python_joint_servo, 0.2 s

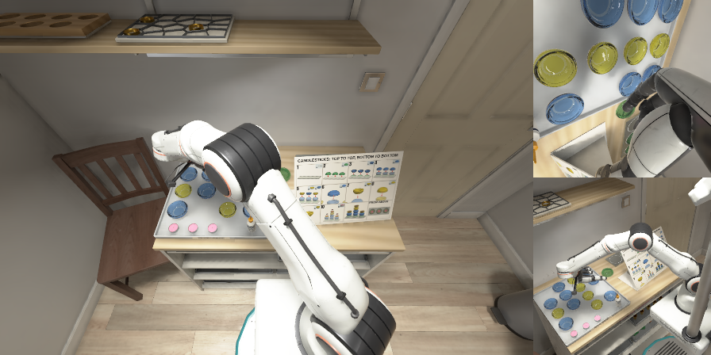R joints -45 44 80 -69 93 -8, 544 262 173, -23 -86 -47, 80 11 -59, 70, tips 22 4 176, 21 129 178, 9 62 105, -14 57 93, -30 55 85. Torso joints 586. Base. Head 0 50. Camera 18 159 828, 64 0 -77, 0 -100 0
arm.servo_j([-0.793, 0.764, 1.393, -1.205, 1.619, -0.132])
arm.gripper.move(0.070)
arm.move_thumb(0.022, 0.004, 0.176)
arm.move_index(0.021, 0.129, 0.178)
arm.move_middle(0.009, 0.062, 0.105)
arm.move_ring(-0.014, 0.057, 0.093)
arm.move_little(-0.030, 0.055, 0.085)
torso.move(0.586)
base.move(0.000, 0.000, 0.000)
head.move(-0.001, 0.881)

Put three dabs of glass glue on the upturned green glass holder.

arm.servo_j([-0.817, 0.751, 1.412, -1.174, 1.613, -0.249])
arm.gripper.move(0.071)
